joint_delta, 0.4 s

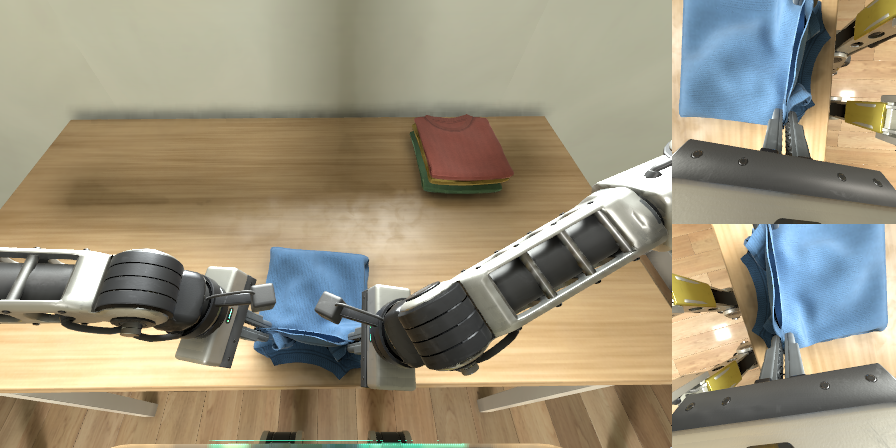R joints 74 29 -120 136 -146 65 33, 235 -31 852, 17 31 -94, 99 -5 16, 5. L joints 58 57 -101 138 -134 59 -14, 253 112 851, 9 -34 -94, -97 17 -15, 6. Torso joints 457. Base. Head 0 54. Camera 113 0 1320, 58 0 -81, 0 -100 0

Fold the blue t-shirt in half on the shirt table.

R526508516494559478474495 L521496513495551513489501 B500500500 E500500
